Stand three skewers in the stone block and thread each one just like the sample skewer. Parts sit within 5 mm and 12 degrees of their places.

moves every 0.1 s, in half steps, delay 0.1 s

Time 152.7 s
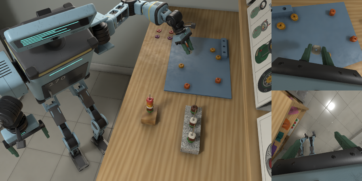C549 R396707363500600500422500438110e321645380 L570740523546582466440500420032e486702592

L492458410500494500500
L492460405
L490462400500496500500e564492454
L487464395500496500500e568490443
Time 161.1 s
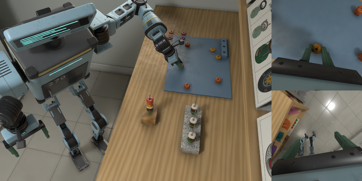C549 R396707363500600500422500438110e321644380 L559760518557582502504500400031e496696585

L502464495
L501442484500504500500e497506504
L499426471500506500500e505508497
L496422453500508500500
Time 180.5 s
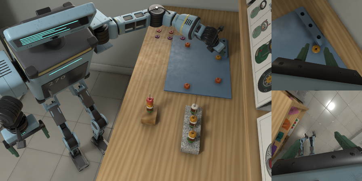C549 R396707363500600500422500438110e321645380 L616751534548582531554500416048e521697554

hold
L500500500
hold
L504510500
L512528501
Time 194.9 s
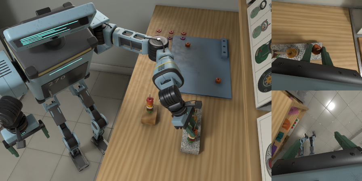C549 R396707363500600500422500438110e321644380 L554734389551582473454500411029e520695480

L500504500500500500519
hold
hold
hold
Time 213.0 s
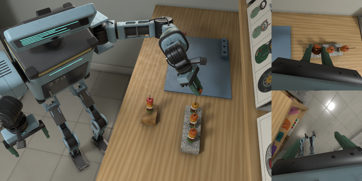C549 R396707363500600500422500438110e321644380 L562715428551582473453500412028e529691517

L500506500
L499512498
L499516498e500500504
L500520500
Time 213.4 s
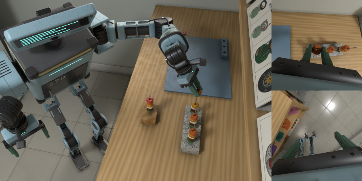C549 R396707363500600500422500438110e321644380 L562717428551582473453500411028e529691517

L500524500
L500534500
L502546499
L503554496
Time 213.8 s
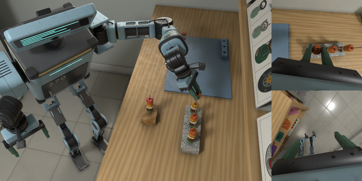C549 R396707363500600500422500438110e321644380 L563725428551582473453500411028e529694518

L501550497
L498538501
L499524503
L499514503
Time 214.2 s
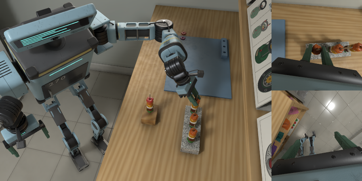C549 R396707363500600500422500438110e321644380 L563733428551582473453500412028e529698519

hold
hold
hold
L500500500501500502520
hold
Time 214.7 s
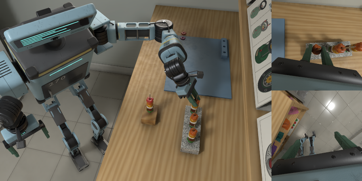C549 R396707363500600500422500438110e321644380 L562734428551582473453500411030e529698519

hold
hold
L493496504
L481490512
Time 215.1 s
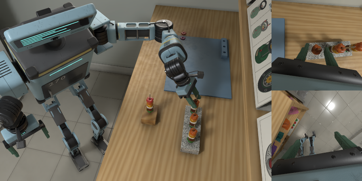C549 R396707363500600500422500438110e321644380 L562734428550582473453500412048e529698519

L469482527499498498500
L460474545500496500500
L465472567500492500500e494484559
L475472587500486500500
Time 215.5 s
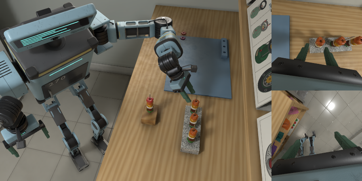C549 R396707363500600500422500438110e321644380 L555729438552582475456500410048e528696528

L486478601501482502500
L496488607501482502500
L504492610500480500500
L506494609500480500500
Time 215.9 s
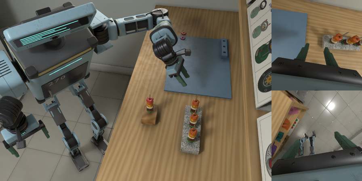C549 R396707363500600500422500438110e321644380 L553725461555581482469499405048e524695547

L507494606501482502500
L510496607501482502500
L513498610501482502500
L516498611501482502500
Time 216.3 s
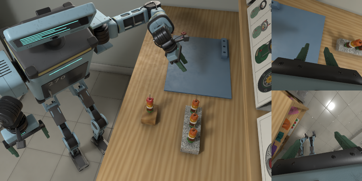C549 R396707363500600500422500438110e321644380 L556724485556582490483499402048e514694566

L517498608502482499500e445506573
L515500609502480499500e440510568
L512504608500480500500e437506561
L510508605500482500500e435506558
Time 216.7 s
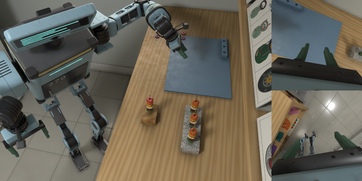C549 R396707363500600500422500438110e321644380 L559724509557582498497499400048e501695581

L510508605500482500500
L513504605500482500500
L514506607501482502500
L515506605500482500500e446506530
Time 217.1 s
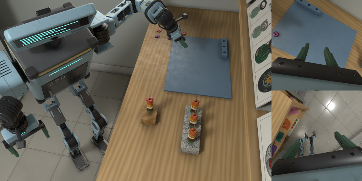C549 R396707363500600500422500438110e321644380 L562726532557582505510499401048e487696591

L516508602502480499500e452506524
L516512602502480499500e456504520
L517514604500482500500e456508520
L519516607500482500500e463504515
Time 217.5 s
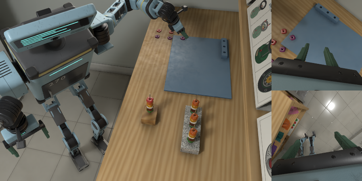C549 R396707363500600500422500438110e321644380 L566728555556582514524500403048e477698596

L520520606500482500500e470502511
L519522603500482500500e475506508
L519524603502482499500e483502506
Re499500498 L517532599502482499500e488506504
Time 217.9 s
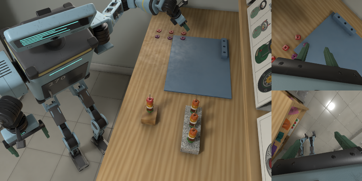C549 R396707363500600500422500438110e321644380 L570733578553582521537500407048e471698598

L516540597500482500500e492508502
L512552595500482500500e494512501
L509556579502482499500e502514499
L507564557502484499500
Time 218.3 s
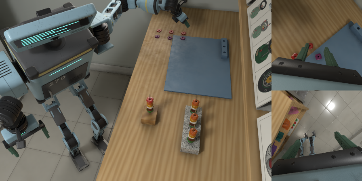C549 R396707363500600500422500438110e321644380 L573744598549582529550500413048e470701598

L505558531499490498500
L502546513500494500500
L500528504
L500512500
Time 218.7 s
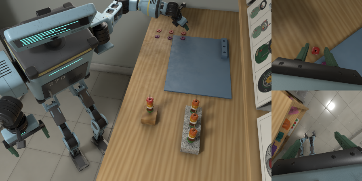C549 R396707363500600500422500438110e321644380 L574754602548582531554500416048e471702598

L500504500
L500500500
hold
L499508498
L500524496500504500500
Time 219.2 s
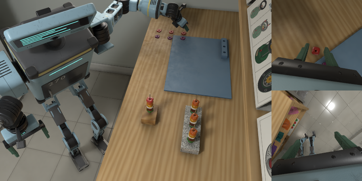C549 R396707363500600500422500438110e321644380 L574755602548582531555500416048e471703598

L502532495499506498500e498518501
L503534496
L499526498
L499514498
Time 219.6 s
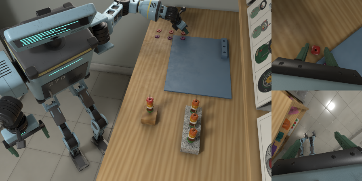C549 R396707363500600500422500438110e321644380 L574761602549582530552500415048e471705597

L499506498
hold
hold
L500500500500500500476
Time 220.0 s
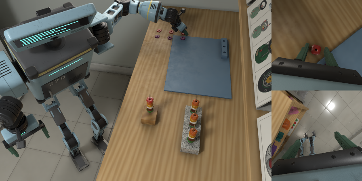C549 R396707363500600500422500438110e321644380 L574763601549582530552499415048e471705597

hold
hold
hold
L500498500
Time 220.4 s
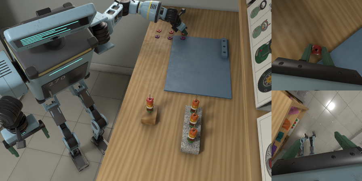C549 R396707363500600500422500438110e321644380 L574763601549582530552499415033e471705597

L498484496
L496466493500502500500
L496446484501504502500
L495430469500508500500e493482504
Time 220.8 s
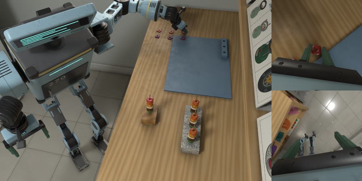C549 R396707363500600500422500438110e321644380 L573757600549582529552500414033e471704598

L496428444500512500500e496488502
L497434423500514500500e508488498
L498444407500514500500e518486495
L496456399500514500500e523490493
